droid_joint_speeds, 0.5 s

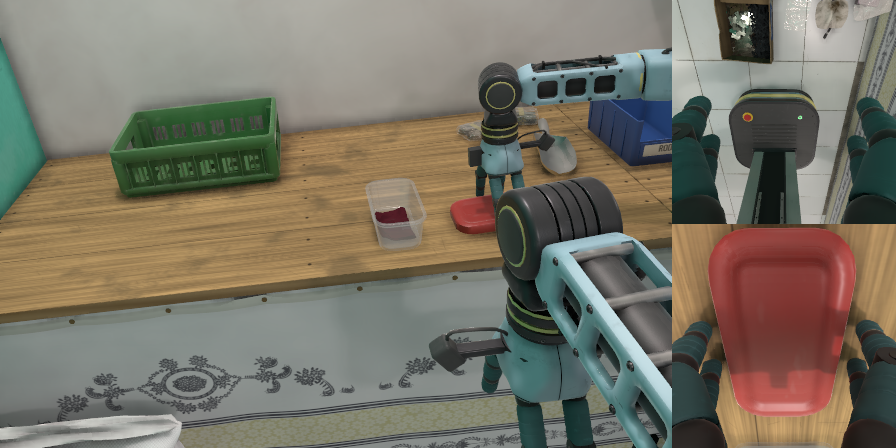R joints 91 114 -94 100 88 -90 -104, 261 -599 23, -6 0 -100, 0 100 0, 112, tips 19 -65 131, 19 65 131, -19 65 131, -19 -65 131. L joints 94 9 -82 91 -85 99 -7, 409 -46 120, 0 0 -100, 0 -100 0, 112, tips 19 66 131, 19 -66 131, -19 -66 131, -19 66 131. Torso joints 401. Camera 571 305 581, -1 -85 -52, -99 7 -9

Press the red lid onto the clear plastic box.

[0.00, 0.00, 0.00, 0.00, 0.00, 0.01, 0.00, 0.20, 0.000, 0.023, 0.000, 0.000, -0.026, 0.000, 0.000, -0.024, 0.000, 0.000, 0.024, 0.000, 0.00, 0.00, 0.00, 0.00, 0.00, 0.00, 0.00, 0.00, 0.000, 0.000, 0.000, 0.000, 0.000, 0.000, 0.000, 0.000, 0.000, 0.000, 0.000, 0.000, 0.000]
